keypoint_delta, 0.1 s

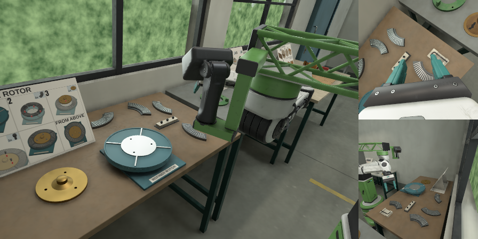R 178 475 1169, -15 82 56, 99 9 13, 63. Base. Camera 700, 6 49 87, 99 -13 0

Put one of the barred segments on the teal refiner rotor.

R462521520484490496480489517 B500500500
